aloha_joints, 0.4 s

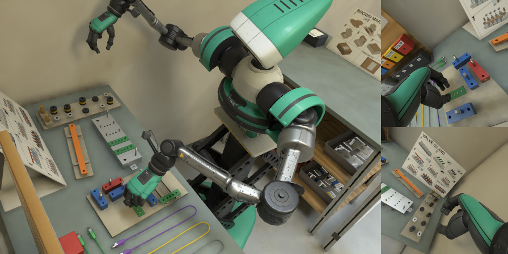R joints 28 66 18 110 73 -98 7, 448 -428 1123, 1 1 -100, 99 10 1, 30, tips 15 24 124, 24 69 125, 6 69 125, -10 40 66, -21 39 59. L joints 80 44 -84 110 41 -81 81, 532 120 912, 0 -1 -100, -98 -20 0, 14, tips 15 -32 124, 24 -61 125, 6 -61 125, -10 -41 66, -21 -39 59. Torso joints 260. Base. Camera 800 638 1801, -46 -57 -68, -85 49 16
[1.402, 0.761, -1.470, 1.917, 0.715, -1.421, 1.411, 0.14, 0.015, -0.032, 0.124, 0.024, -0.061, 0.125, 0.006, -0.061, 0.125, -0.010, -0.041, 0.066, -0.021, -0.039, 0.059, 0.495, 1.160, 0.308, 1.913, 1.271, -1.705, 0.128, 0.31, 0.015, 0.024, 0.124, 0.024, 0.069, 0.125, 0.006, 0.069, 0.125, -0.010, 0.040, 0.066, -0.021, 0.039, 0.059, 0.260, 0.000, 0.000, 0.000]

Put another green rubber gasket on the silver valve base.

[1.392, 0.747, -1.480, 1.902, 0.698, -1.425, 1.423, 0.14, 0.015, -0.032, 0.124, 0.024, -0.061, 0.125, 0.006, -0.061, 0.125, -0.010, -0.041, 0.067, -0.021, -0.039, 0.059, 0.496, 1.160, 0.308, 1.912, 1.271, -1.705, 0.128, 0.31, 0.015, 0.024, 0.124, 0.024, 0.069, 0.125, 0.006, 0.069, 0.125, -0.010, 0.041, 0.066, -0.022, 0.039, 0.059, 0.260, 0.000, 0.000, 0.000]
